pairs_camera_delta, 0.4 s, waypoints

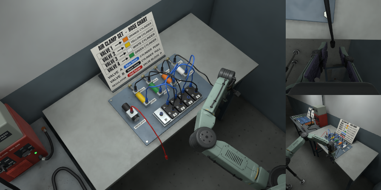R 472 2 1533, 26 38 89, 69 -72 11, 31. Base. Camera 2236, -5 -49 -87

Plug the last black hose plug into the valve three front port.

position x=+7 y=+11 z=+24 rotation rx=-2.6 ry=-0.8 rz=-1.1 | base forward=+0 left=+0 turn_left=+0.0
